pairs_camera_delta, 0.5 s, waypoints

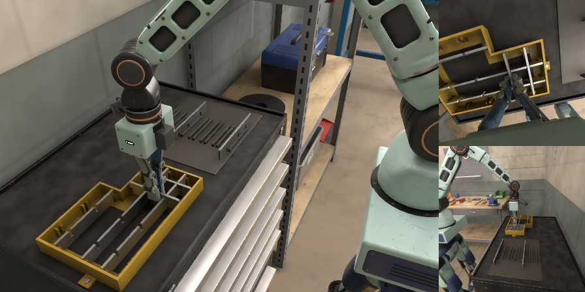R -130 90 818, 2 80 61, 46 -54 70, 4. Base. Camera 604, -1 -80 -61

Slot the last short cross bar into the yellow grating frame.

position x=+0 y=+6 z=+3 rotation rx=+0.0 ry=-0.3 rz=+0.4 grip=-4 | base forward=+0 left=+0 turn_left=+0.0
